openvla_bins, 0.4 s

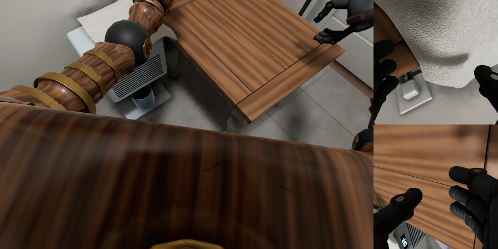R 428 -311 593, -34 -14 93, 49 82 30, 29, tips 0 -24 145, 23 23 146, 0 22 146, -23 23 146. L -138 -458 704, -44 16 88, -88 10 -46, 87, tips 0 53 145, 23 -52 147, 0 -52 147, -23 -51 147. Head 8 69. Camera 1032, 0 -36 -93

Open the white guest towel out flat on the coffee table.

130 128 128 128 128 129 60 128 128 128 128 128 128 128 128 128 128 128 128 131 125 129 128 128 129 178 128 128 128 128 128 128 128 128 128 128 128 128 125 115
